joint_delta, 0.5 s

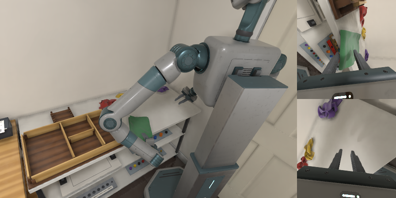R joints 0 9 -31 116 9 -76 -111, 494 -28 79, 47 33 -82, -43 -72 -54, 34. L joints -8 51 -98 101 -78 -90 42, 177 330 -5, 91 5 -41, 41 3 91, 56. Torso joints 919. Base. Camera -566 563 855, 79 -24 -56, -21 -97 12

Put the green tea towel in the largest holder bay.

L501524497521490508499474 B500500500
